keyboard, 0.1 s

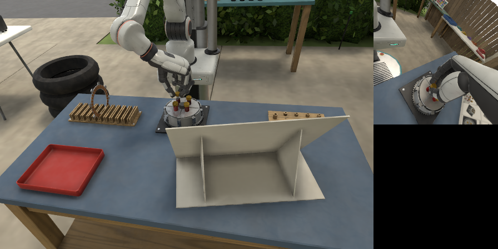R -74 518 826, 1 100 1, 97 -1 26, 11, tips 22 50 176, 34 82 179, 9 81 177, -15 61 79, -31 60 72. Base. Camera 636, -4 64 77, 100 7 0

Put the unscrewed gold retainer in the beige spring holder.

> d8 r7 e2 x11
